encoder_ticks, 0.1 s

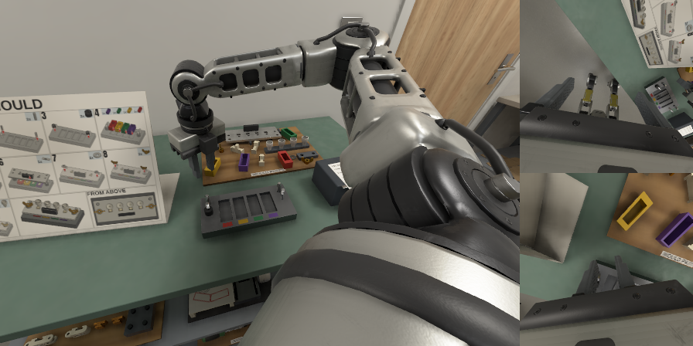R joints 116 63 -117 110 -85 78 51, 436 -297 93, 12 -1 -99, -11 -99 0, 30. L joints 129 15 -102 76 -53 99 -120, 435 41 304, 0 0 -100, 0 -100 0, 110. Torso joints 380. Base. Head -53 40. Camera 91 -68 403, 46 -62 -64, -80 -60 0
3373,2761,712,3297,1079,2939,2624,30,3520,2214,893,2907,1444,3173,684,110,380,0,0,2048,1440,2500

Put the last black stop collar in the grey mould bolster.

3351,2773,721,3216,1040,2893,2522,30,3520,2214,893,2907,1444,3173,683,110,380,0,0,2048,1441,2500
